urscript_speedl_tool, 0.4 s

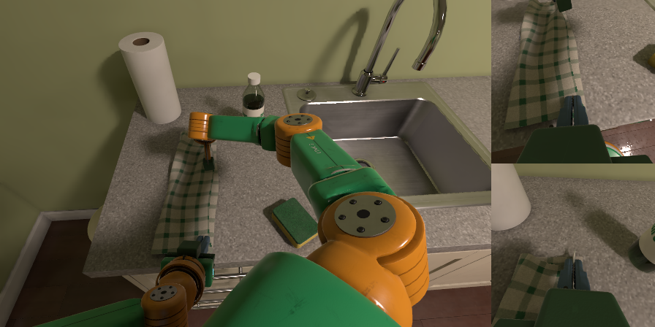R -101 514 521, -6 74 67, 100 4 4, 3. L -90 516 200, 3 74 68, 100 0 -4, 2. Camera 1443, 0 78 62, 100 0 0

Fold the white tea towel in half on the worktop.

speedl(in_tool([-0.003, -0.014, 0.001, 0.00, 0.00, 0.00]), a=5) # right
rq_move(170) # right
speedl(in_tool([0.000, 0.000, 0.000, 0.00, 0.00, 0.00]), a=5) # left
rq_move(236) # left
